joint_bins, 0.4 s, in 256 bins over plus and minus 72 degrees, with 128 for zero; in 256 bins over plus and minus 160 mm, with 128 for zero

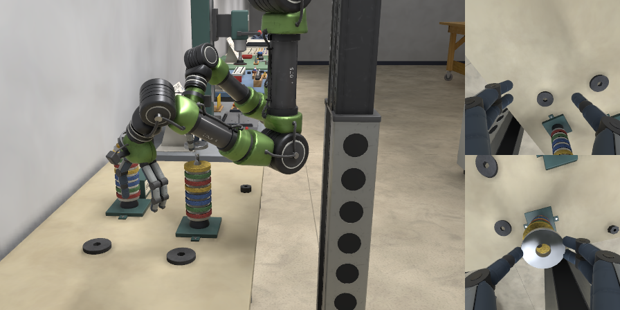R joints -41 -6 136 24 -97 151, 309 38 265, 0 0 -100, -16 -99 0, 59, tips 0 -38 145, 12 38 146, -12 39 146. L joints 36 -8 130 38 -102 126, 381 356 222, 0 -1 -100, 84 -55 0, 90, tips 0 54 145, 12 -53 146, -12 -53 147. Torso joints 732. Base. Camera 82 1358 631, 9 -95 -29, -100 -9 -1

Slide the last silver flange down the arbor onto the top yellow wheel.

127 128 127 128 128 128 89 128 128 128 128 128 128 128 128 128 128 128 128 128 128 128 181 128 128 128 128 128 128 128 128 128 128 128 128 128
